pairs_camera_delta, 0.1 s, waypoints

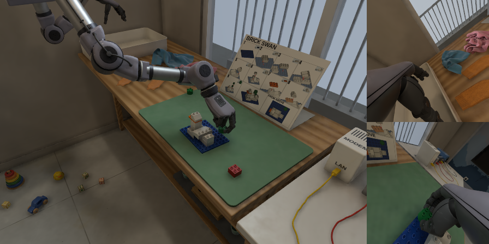R 149 18 926, 1 80 60, 75 40 -54, 24, tips 15 27 124, 22 67 125, 5 66 125, -12 42 56, -28 39 51. L -399 -593 1422, 1 80 60, -82 35 -46, 96, tips 15 12 123, 26 -105 124, 5 -106 125, -16 -106 122, -40 -102 103. Base. Camera 631, -1 -80 -60

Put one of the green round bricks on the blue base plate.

R: position x=+0 y=+10 z=+2 rotation rx=-0.3 ry=+0.1 rz=-0.2 grip=-15 thumb thumb_x=+2 thumb_y=+21 thumb_z=-7 index index_x=-1 index_y=-10 index_z=-3 middle middle_x=+0 middle_y=-10 middle_z=-4 ring ring_x=+0 ring_y=+0 ring_z=+0 little little_x=+0 little_y=-1 little_z=+1 | L: position x=+0 y=-1 z=+0 rotation rx=+0.1 ry=+0.1 rz=+0.2 thumb thumb_x=+0 thumb_y=+0 thumb_z=+0 index index_x=+0 index_y=+0 index_z=+0 middle middle_x=+0 middle_y=+0 middle_z=+0 little little_x=+0 little_y=+0 little_z=+0 | base forward=+0 left=-1 turn_left=+0.0
